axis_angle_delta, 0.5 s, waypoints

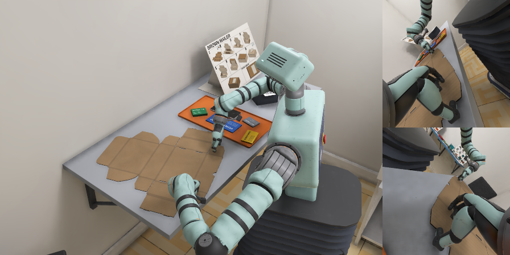R 360 -155 5, 1 10 -99, 3 99 10, 31, tips 13 9 91, 13 69 91, 5 37 63. L 358 158 5, 0 -10 -99, -3 99 -10, 32, tips 13 -8 92, 13 -68 91, 5 -37 62. Base. Camera 26 1156 1098, 27 -77 -59, -94 -33 0

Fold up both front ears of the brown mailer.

right position: -0.1 1.8 3.6; rotation: 0.00 0.13 -0.99 0.5; gripper: 1.9; thumb: -0.1 0.2 -0.1; index: 0.0 0.0 0.0; middle: 0.0 0.0 -0.1
left position: -0.1 -1.7 3.6; rotation: -0.99 -0.11 0.00 0.2; gripper: 1.8; thumb: 0.0 -0.4 -0.2; index: 0.0 0.0 0.0; middle: 0.0 0.0 0.0
base: 0.0 0.0 0.0
